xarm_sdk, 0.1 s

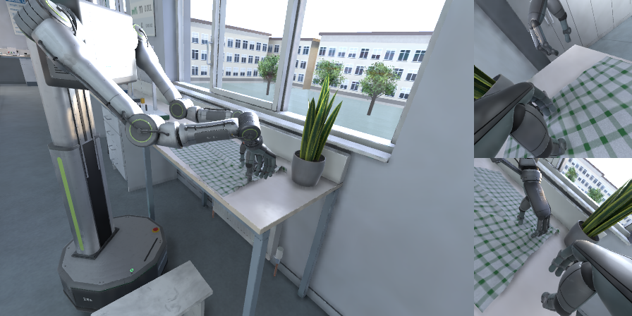R 778 -199 954, -3 -5 -100, 57 82 -5, 44, tips 18 25 148, 25 87 149, 5 87 149, -15 88 145, -33 90 130. L 751 21 884, 0 0 -100, -70 71 -1, 58, tips 18 -18 148, 25 -94 149, 5 -94 149, -14 -94 145, -33 -96 130. Camera 738 -1000 1380, -4 91 -41, 99 8 9
right.set_servo_cartesian([778.3, -199.0, 953.7, -176.9, 0.2, 145.1])
right.set_gripper_position(327)
right.move_thumb(17.9, 25.2, 147.7)
right.move_index(25.4, 86.8, 149.3)
right.move_middle(4.6, 87.1, 148.8)
right.move_ring(-15.1, 87.7, 145.1)
right.move_little(-33.0, 89.7, 129.9)
left.set_servo_cartesian([750.8, 21.4, 883.8, -179.6, 0.0, -135.2])
left.set_gripper_position(433)
left.move_thumb(17.9, -17.7, 148.4)
left.move_index(24.7, -93.7, 148.7)
left.move_middle(4.9, -93.8, 148.9)
left.move_ring(-14.5, -94.1, 144.7)
left.move_little(-33.1, -96.5, 130.0)

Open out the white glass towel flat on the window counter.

right.set_servo_cartesian([778.3, -199.0, 953.6, -176.9, 0.2, 145.1])
right.set_gripper_position(328)
right.move_thumb(18.0, 25.1, 147.6)
right.move_index(25.4, 86.5, 149.2)
right.move_middle(4.6, 87.3, 148.9)
right.move_little(-32.9, 89.5, 129.9)
left.set_servo_cartesian([751.6, 21.4, 875.4, -179.5, 0.0, -135.2])
left.set_gripper_position(435)
left.move_thumb(18.1, -17.7, 148.4)
left.move_index(25.0, -94.3, 149.6)
left.move_middle(4.9, -94.1, 148.9)
left.move_ring(-14.9, -94.7, 145.0)
left.move_little(-33.1, -96.6, 130.0)
